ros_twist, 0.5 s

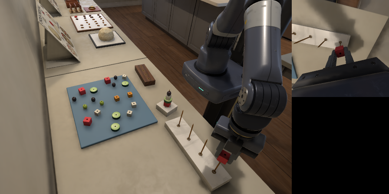R 370 414 128, 0 0 -100, -47 88 0, 26. Base. Camera 714 554 590, -35 -66 -66, -90 43 5

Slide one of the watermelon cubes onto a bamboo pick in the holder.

twist: {linear: {x: -0.001, y: -0.001, z: -0.026}, angular: {x: 0.00, y: 0.00, z: 0.00}}
gripper: {position: 0.023}
cmd_vel: {linear: {x: 0.000, y: 0.000}, angular: {z: 0.000}}
